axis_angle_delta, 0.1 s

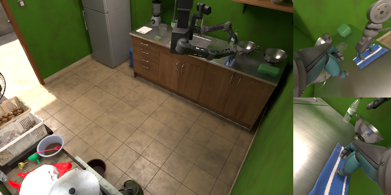R 609 191 246, 0 1 -100, 30 95 1, 44, tips 15 17 124, 24 77 126, 6 76 125, -10 40 66. L 582 321 412, 0 1 -100, -93 36 0, 44, tips 15 -17 124, 21 -76 126, 4 -76 125, -13 -77 122. Base. Camera 203 -2080 1575, -20 70 -69, 96 28 0

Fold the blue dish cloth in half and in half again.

right position: 0.0 0.0 -0.4; rotation: -0.86 -0.48 0.16 0.1; gripper: 4.4; thumb: 0.0 0.0 0.0; index: 0.0 0.0 0.0; middle: 0.0 0.0 0.0; ring: 0.0 0.0 0.0
left position: 0.0 0.0 0.0; gripper: 4.5; thumb: 0.0 0.0 0.0; middle: 0.0 0.0 0.0; ring: -0.1 0.0 0.1
base: 0.0 0.0 0.0
